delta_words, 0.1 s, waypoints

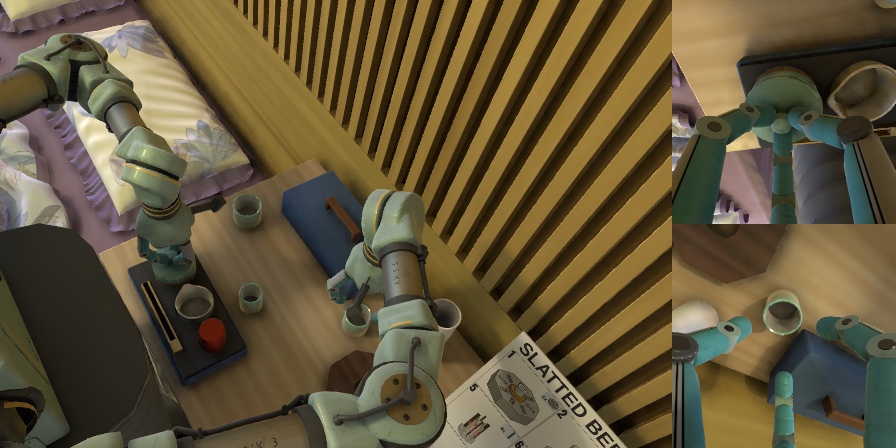R 160 861 446, -1 100 0, -57 0 82, 63, tips 0 -40 147, 34 20 146, -34 19 146. L -180 895 525, 0 100 0, 82 0 -57, 13, tips 0 13 146, 14 -9 147, -11 -8 147. Camera 1741, 11 82 57, 99 -13 0

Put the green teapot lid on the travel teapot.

R right 0 close 1i499500500m501500500 L up 1 tipaway 0 open 28t500518500i515492500m484492500
